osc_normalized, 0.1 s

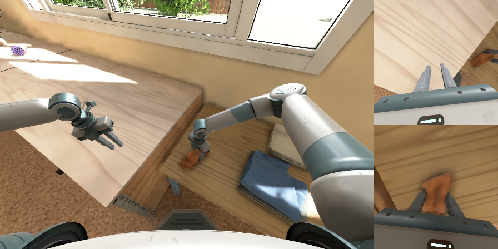R 506 -65 13, 0 0 -100, -78 -62 0, 54. L 449 341 212, 6 -16 -98, 27 -95 17, 32. Base. Head 0 49. Camera 133 2 727, 66 0 -75, 0 -100 0

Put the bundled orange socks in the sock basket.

[0.000, 0.000, 0.000, 0.000, 0.000, 0.000, 0.17, 0.000, 0.000, 0.000, 0.000, 0.000, 0.000, 0.50, 0.000, 0.000, 0.000, 0.000, 0.000]
